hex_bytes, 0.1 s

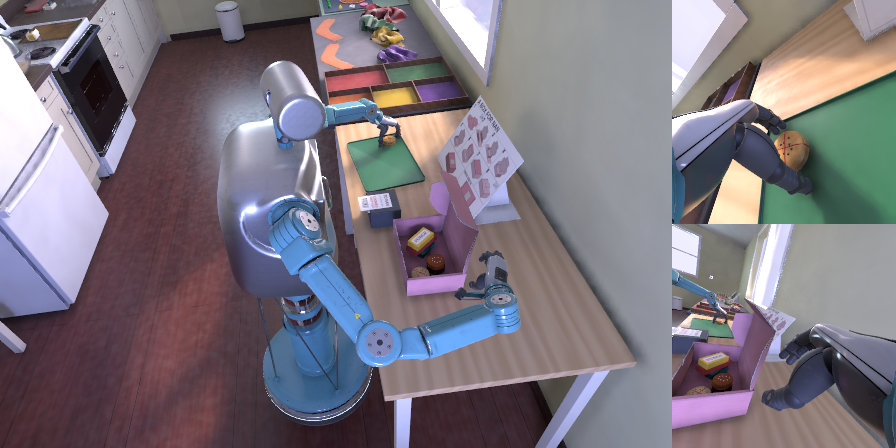R 289 948 753, -19 79 59, 53 -42 74, 57, tips 15 11 124, 21 82 126, 4 83 125. L 131 1147 1680, 0 100 0, -81 0 -59, 86, tips 15 4 125, 21 -97 126, 4 -97 125. Base. Camera 1166, -6 70 71, 100 9 0

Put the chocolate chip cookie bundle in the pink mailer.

80080080080080080068E8008008008008008008008008008008008008008008002FE8007F180080080D80080080F800800800800
